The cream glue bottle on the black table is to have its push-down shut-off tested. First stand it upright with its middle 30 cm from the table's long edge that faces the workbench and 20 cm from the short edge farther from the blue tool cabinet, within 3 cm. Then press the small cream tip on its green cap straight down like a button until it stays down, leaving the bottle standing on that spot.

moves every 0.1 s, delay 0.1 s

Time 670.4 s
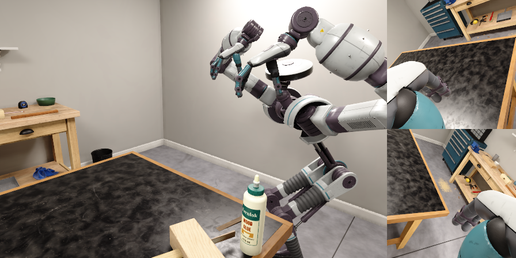C516 R542529584500600500400500496119t521487652i530630654m506630655e543515689 L557532477500600500600500504119t521513652i530370654m506370654e673540445

hold
L499504492502499500500t500497501i500503501m500504500
L498509478505497501500t500496501i500505501m500505500
L498515465508496502500t500496501m500505500e508525494
L499520456510495503500t500496501i500505500m500505500e517523498
L500522453512494503500t500495500i500504500m500505500
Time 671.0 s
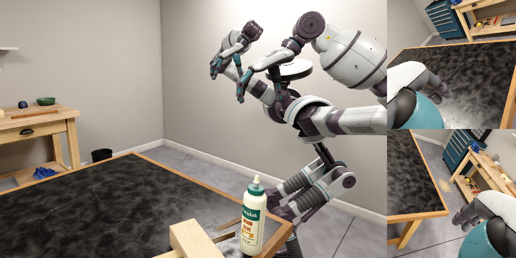C516 R542529584500600500400500496119t521487652i530630654m506630655e543515689 L556536469498600507600501507114t522510653i530376655m506375654e674546443

L500522451512493503500t500489502i500505501m500503500
L498523450511493503500t499500500i500501500
L498525449511493503500t499500500m500501500
L497525448512493503500t500489501i500508501m500505500
R500500500 L497524447512493503500t500501499i500500499m500501500
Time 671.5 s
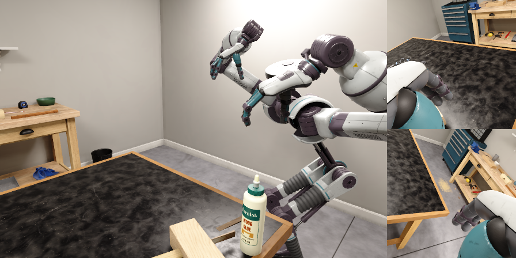C516 R542529584500600500400500496119t521487652i530630654m506630655e543515689 L555549441489595530598504521104t521504654i530380655m506379654e683556443

L497525448511493503500t501500500i500501500m500501500
L498526450511493503500t500507498i500495499m500498500
L498528451512493503500t500503499
L498529451512493503500
L497530451511493503500
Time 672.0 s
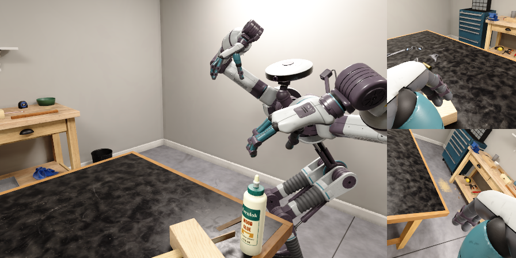C516 R542529584500600500400500496119t521487652i530630654m506630655e543515689 L554562415479584550594503533103t521504653i530380655m506380654e684561443

L495530452511493503500
L494531457511494503500
L495530463510494502500
L495527474507496501500
L494523486503498501500
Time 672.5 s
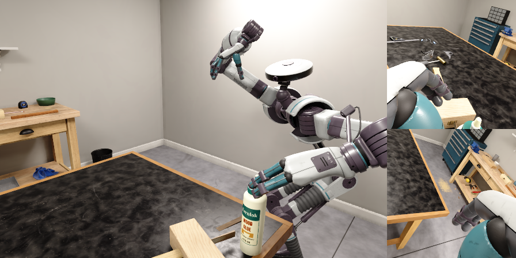C516 R542529584500600500400500496119t521487652i530630654m506630655e543515689 L551577393469571563590500544104t521504653i530380655m506380654e677566440

L494516496
hold
hold
hold
L500501501
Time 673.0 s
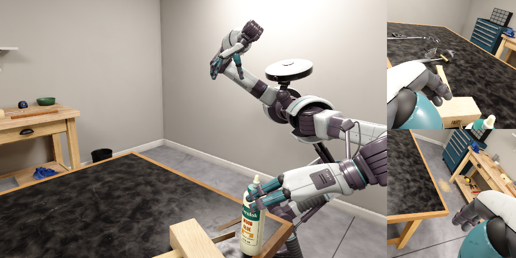C516 R542529584500600500400500496119t521487652i530630654m506630655e543515689 L549583391468570564590500544104t521504653i530380655m506380654e675568439

L496508507
L492516515t500497500i500502500m500502500
L489522521t500494500i500505500m500505500
L489525524t500493500i500506500m500507500
L490525523t500495500i500505500
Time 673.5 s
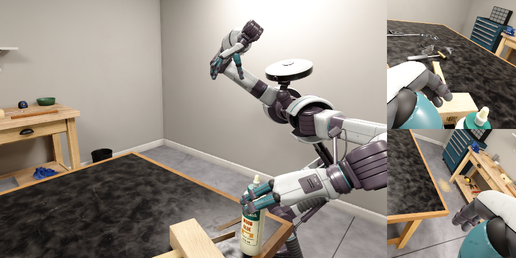C516 R542529584500600500400500496119t521487652i530630654m506630655e543515689 L546590398468571563590500544096t521500653i530384655m506383654e677568440

L492522521t500494500i500506500m500506500
L493516517t500492500i500508500m500507500
L495512512t500490500i500510500m500509500
Lt500489500i500510500m500510500
Lt500489500i500510500m500511500
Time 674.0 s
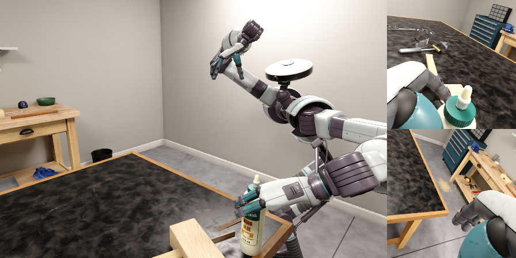C516 R542529584500600500400500496119t521487652i530630654m506630655e543515689 L542599406468571563590500545072t521488653i530396655m506395654e680568441

L500500500t500502500i500511500m500511500
Lt499500500i500501500m500499500
Lt501487499i500506499m500500499
L500499500t502471495i500513497m500504498
L500496499t503464493i500520496m500510498
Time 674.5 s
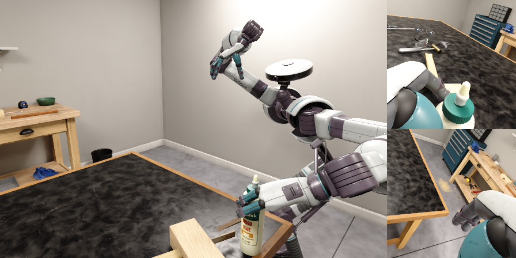C516 R542529584500600500400500496119t521487652i530630654m506630655e543515689 L542599407468571563590500545058t522481653i530404654m506402654e681568441

L499490499t502468493i500521496
L499482499t504464491i500527494m500515497
L500475500m500516497
L501470500
L501469501t505463491
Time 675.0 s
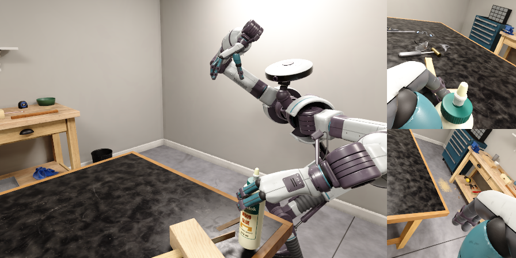C516 R542529584500600500400500496119t521487652i530630654m506630655e543515689 L542592406468571563590500545055t520480653i530405654m506404654e680567440

L500473501
L500478501
L500486500t506463491i499524495m501513497
Lt506464492
hold
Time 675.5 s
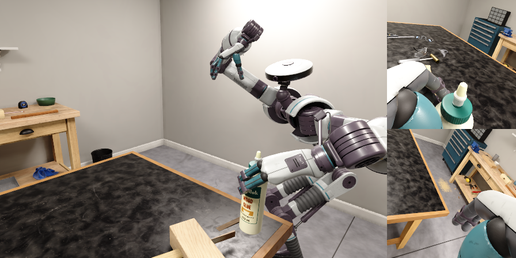C516 R542529584500600500400500496119t521487652i530630654m506630655e543515689 L542581406468571563590500545055t521480653i530406654m506404654e679565440

Lt505465492i500523495m500512497
L499499502t504466492
L492498509
L483498516e493503498
L474499523
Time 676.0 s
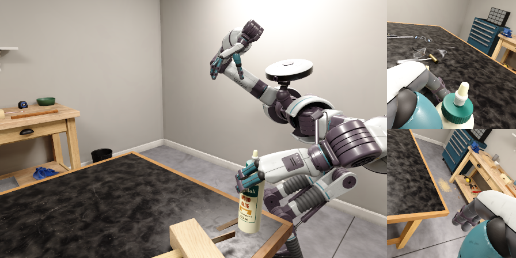C516 R542529584500600500400500496119t521487652i530630654m506630655e543515689 L539581409468571563590500545055t521480653i530406654m506404654e678565440

L469499527
L466500531499500499500
L465499533
L465500534
L465500534
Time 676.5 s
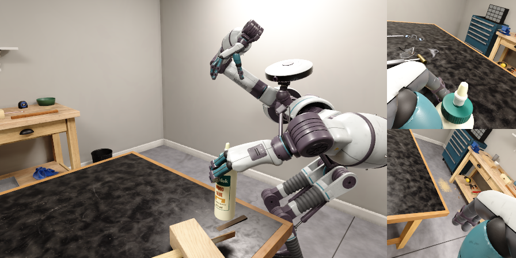C516 R542529584500600500400500496119t521487652i530630654m506630655e543515689 L522582424469572563590500544055t521480653i530406654m506404654e670567438

L464500535
L464499534
L464500534499499500500
L464500533
L463501533
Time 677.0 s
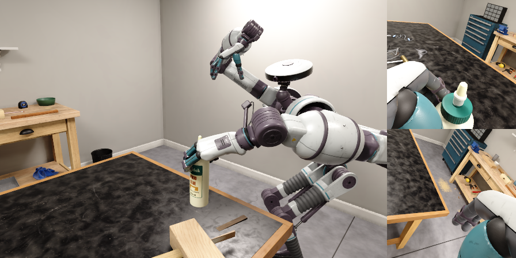C516 R542529584500600500400500496119t521487652i530630654m506630655e543515689 L503583442469572562589499545055t521480653i530406654m506404654e656570435

L463501534
L463502535
L464503535
L465503536e462513503
L465501536499500500500
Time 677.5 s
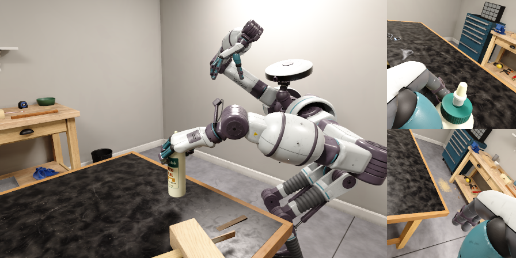C516 R542529584500600500400500496119t521487652i530630654m506630655e543515689 L483585459469572562589499545055t521480653i530406654m506404654e636579435

L465501535
L465503535t505467492i499522495e460511508
L464502534
L464503533
L464505533
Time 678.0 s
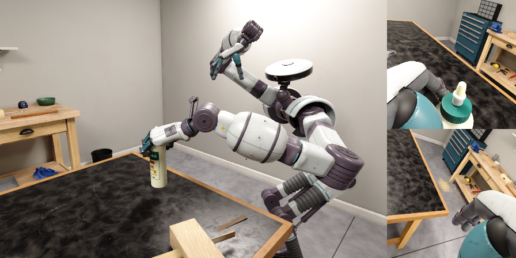C516 R542529584500600500400500496119t521487652i530630654m506630655e543515689 L464586478470573562589499545055t522480653i530405654m505404654e614585438

L464505533
L464505533
L464506533499500500500e461505518
L465508534
L467508533
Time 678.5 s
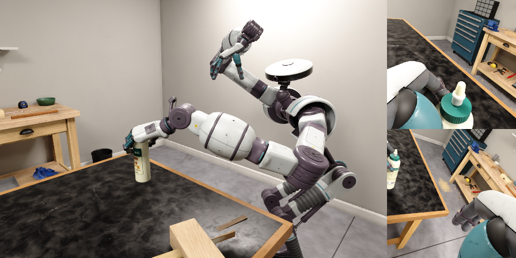C516 R542529584500600500400500496119t521487652i530630654m506630655e543515689 L444590495470573561590499544055t522480653i530405654m505405654e592590447

L472512528
L478514521
L487516513500499501500
L494514505
L499511501t503467493
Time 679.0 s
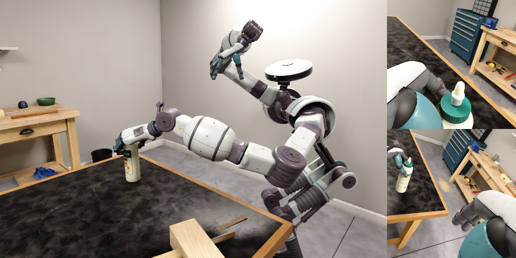C516 R542529584500600500400500496119t521487652i530630654m506630655e543515689 L432598507470573561589500545055t522480653i530405654m505405654e579594455

L501506500
Le502498499
L500504499
hold
hold
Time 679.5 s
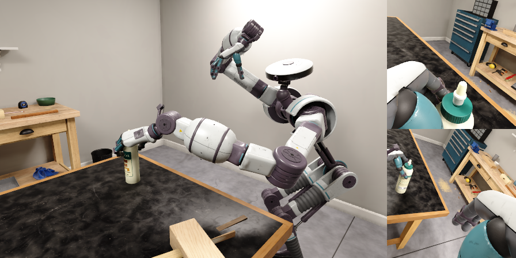C516 R542529584500600500400500496119t521487652i530630654m506630655e543515690 L432599507469573561589501545055t523481653i530406654m506405654e579595455

L500504500t501474495i499517497m501509498
L499503500t500491499i500506499m500503499
L499502500t500501500i500499500m499500500
L500501499m500499500
L501496499i500499500m500499500
L501490499t500499500i500499500m500498500
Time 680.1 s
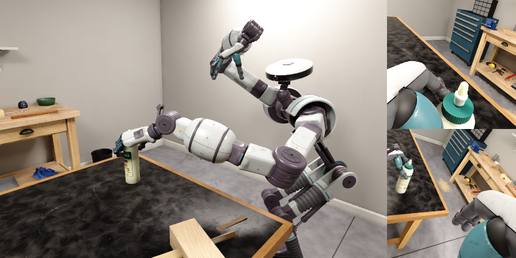C516 R542529584500600500400500496119t521487652i530630654m506630655e543515690 L432599507469573561589500545059t523484653i530404654m506404654e579595455

L501484500497500500500t500502500i500497500m500497500
L501482500494500500500t500506500i500493500m500494500
L502481501490500500500t499509499i500491500m500491500
L502480501487500501500t499509499i500490500m500489500
L502479502484500501500t499509500i500490500m500489500
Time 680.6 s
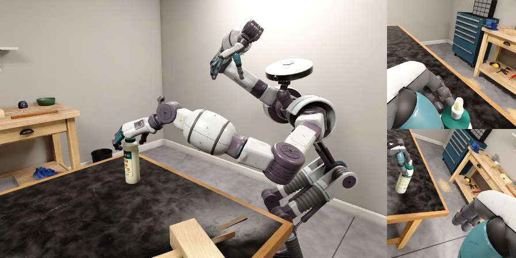C516 R542529584500600500400500496119t521487652i530630654m506630655e543515690 L432591506469579553589505545075t522490653i530396654m505395654e577591456

L502478503482500501500t500508500i500489500m500489500e490480505
L502476505481500501500t500506500i500493500m500493500
L502475504481500501500t500503500m500497500
L502476504482500501500
L502478503482500501500
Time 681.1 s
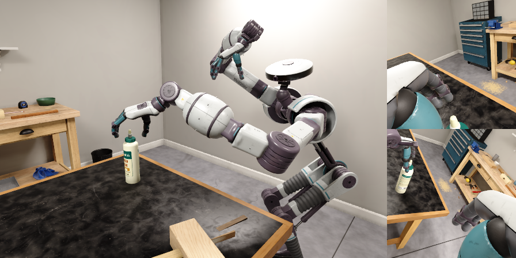C516 R542529584500600500400500496119t521487652i530630654m506630655e543515689 L433579507467591525589521541096t521500653i530384655m505383654e572582458

L502480503484500501500
L502482503486500501500
L501486503488500501500
L501490503491500500500e496489504
L500494502495500500500
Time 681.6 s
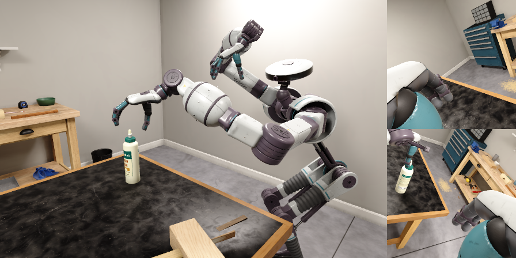C516 R542529584500600500400500496119t521487652i530630654m506630655e543515689 L434570507466594501589532534097t521501653i530384655m505383654e568575462

hold
L500501500
hold
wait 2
Lt506497501i500496499
Lt540474500i501482495m500488501
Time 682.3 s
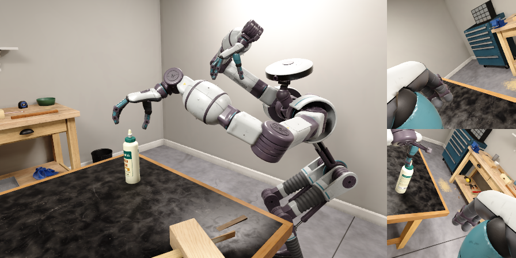C516 R542529584500600500400500496119t521487652i530630654m506630655e543515690 L434569507466594498589533533097t521501653i530384655m505383654e568573462

Lt567441485i504464486m500464496
Lt562413461i506451472m501447486
Lt520404444i506460472m501445473
Lt484427453i503478482m501465477
Li502491491
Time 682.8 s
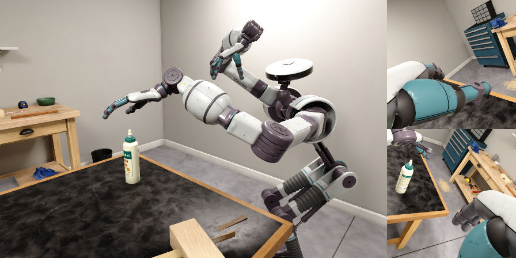C516 R542529584500600500400500496119t521487652i530630654m506630655e543515690 L434569507466594498588533533062t600412617i536332629m506328641e568573462

Lt486489496i499501502m500498498
Lt496507507i492527523m499528519
Lt493525514i487567537m499586524
Lt480540513i491598528m501621484
Lt459548502i497580510m503596448
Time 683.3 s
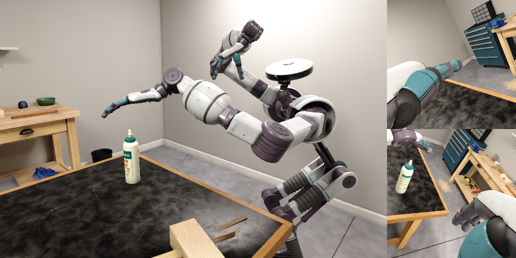C516 R542529584500600500400500496119t521487652i530630654m506630655e543515690 L434569507466594498589533533015t580388603i529353646m505350651e568573462

Lt452549497i501549497m502543448
Lt452550495
Lt457547491i501512497m501502492
Lt460545490m500500494
L500501500t459547488
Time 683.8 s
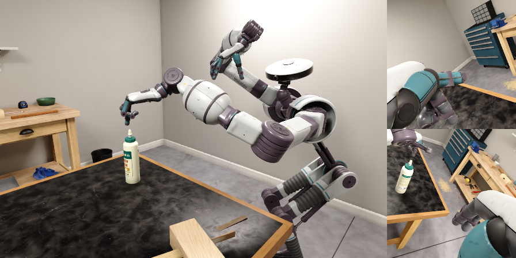C516 R542529584500600500400500496119t521487652i530630654m506630655e543515690 L434569507466594498589533533000t573397613i524429657m508446597e568573462

L499503500t460545489i501509498
L498506500t458547488i501508498
L498507500t458547488i501508498
L499506499t461544489
L500506499500501500500t459547487
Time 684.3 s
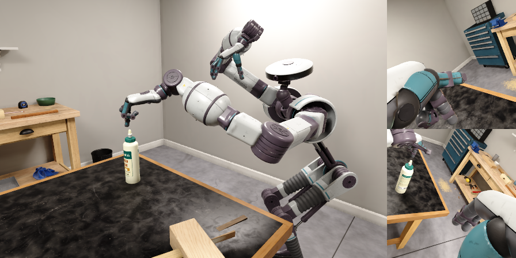C516 R542529584500600500400500496119t521487652i530630654m506630655e543515690 L434571507466594498589533533000t572397613i524429657m508445593e568574462

L500505500t458547488
L500505500t459547488
L499504500t460545489
L500504500t460546488
L500504500t460545488
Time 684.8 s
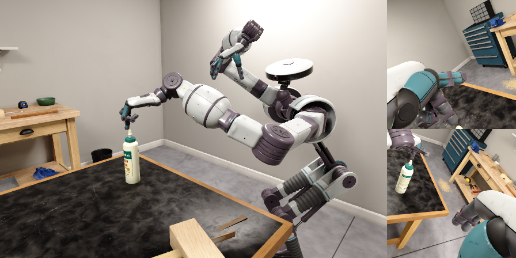C516 R542529584500600500400500496119t521487652i530630654m506630655e543515690 L434574507466594499589533532000t573397613i524429657m508445593e568576462

L500504500t459545490
L500504500t460546489
L500504500t460545490
L500505500t460545489i502510497
L499506500t460545490i502512497
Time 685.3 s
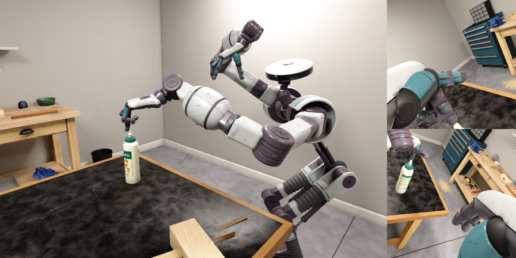C516 R542529584500600500400500496119t521487652i530630654m506630655e543515690 L434576507466594499589533532000t573397613i524429657m508445593e569577461

L499507500t460545489i502513497
L499505499t460546489i502512497
L500503499t460545490i502514496
L501499500t459545489i503516495
L501495501t460545489i503515495
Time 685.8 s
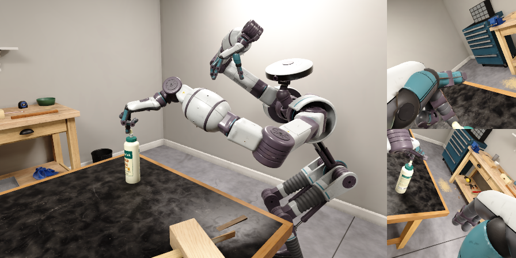C516 R542529584500600500400500496119t521487652i530630654m506630655e543515690 L433578507466594499589533532000t573397613i524432656m508445593e569578461

L501494500t458547488i503517494
L500494500t460545490i503517494
L500494500t459545490i503517493
L500494500t458547488
L500494500t459545489i503514495
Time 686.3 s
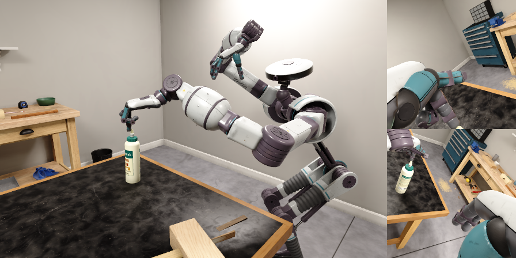C516 R542529584500600500400500496119t521487652i530630654m506630655e543515690 L434576507466594499589533532000t574397613i525438654m508445593e569577461

L500494500t458547488i502511496
L500494501t459545490e498494501
L500494501t460545489i501506498
L500494500t458547488i501505499
L500493500t459545489i501504499
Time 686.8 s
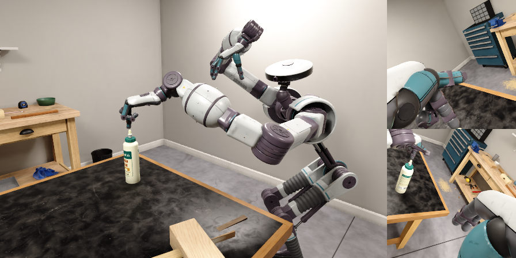C516 R542529584500600500400500496119t521487652i530630654m506630655e543516689 L434573507466594499589533532000t574397613i525436655m508445593e568575462

L500495500t458546488i501503499
Lt460545489i501504499
L500500500t460545489i501506499
Lt459547488
Lt460545489
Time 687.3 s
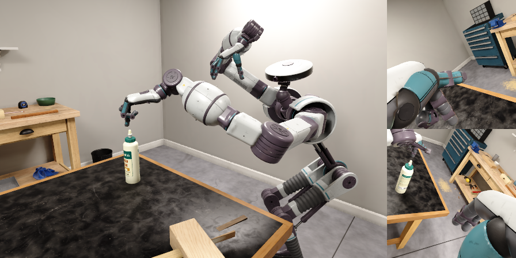C516 R542529584500600500400500496119t521487652i530630654m506630655e543515689 L434571507466594499589533532000t573397613i524430656m508445593e568574462

L501501500t458547488i501506499
L503502502t460545490i501506498
L504503502t460545489i501507498
L504503502t460545489i501507498
L503503502t458547488i501505499
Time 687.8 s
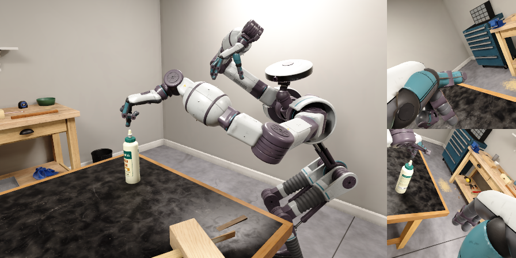C516 R542529584500600500400500496119t521487652i530630654m506630655e543516689 L435571508466594499589533532000t573397613i524431656m508445593e568575462

L502505502t460545489
L501506500t459546489i501506499
L500506499t460545489
L499504500t458547488
L500504500t458547488i501506498
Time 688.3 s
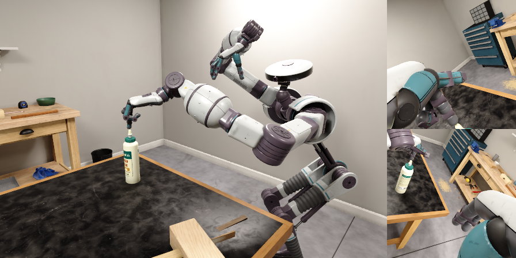C516 R542529584500600500400500496119t521487652i530630654m506630655e543516689 L436574508466594499589533532000t573397613i524431656m508445593e569576461

L500504500t460545490i501506498
L500505500t459547487i501507498
L500505500t460545489i501507498
L500506500t459547488i501508498
L499506500t458547488i502509498
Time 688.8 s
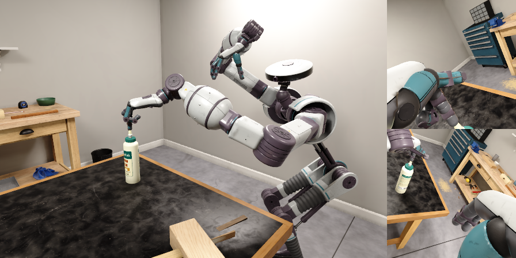C516 R542529584500600500400500496119t521487652i530630654m506630655e543515689 L436575508465594499589533532000t573397613i524432656m508445593e569577461

L499507500t461545489i502510497
L499509500t458547488i502511497
L499511499t459547487i502512496
L499501499t460545489i502513496
Lt460545489i502515496
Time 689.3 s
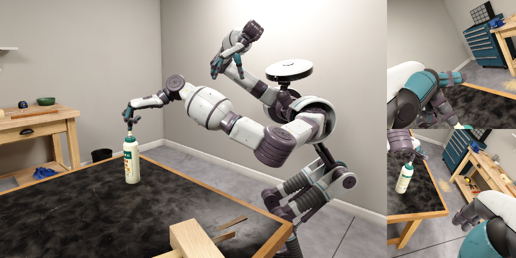C516 R543529584500600500400500496119t521487652i530630654m506630655e543516689 L436576508465593499588534532000t572397613i524431656m508445593e570578460

Lt460545489i502514496
L499502500t460545490
Lt458547488
Lt460545489i503514495
L499500499t458547488i503515495
